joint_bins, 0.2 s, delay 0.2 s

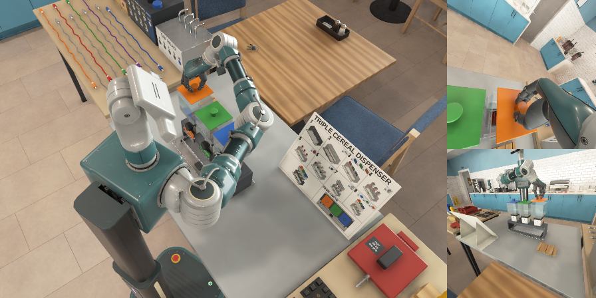R joints 79 -5 -68 54 105 -88 -74, 515 213 349, 1 6 -100, -66 75 4, 16, tips 15 29 124, 23 59 125, 6 63 126, -10 43 56, -22 41 51. Torso joints 791. Base. Camera -228 -434 1320, 48 33 -82, 57 -82 0

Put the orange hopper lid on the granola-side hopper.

129 131 116 131 135 137 130 4 128 128 128 128 128 128 128 128 128 128 128 128 128 128 128 129 128 128 128
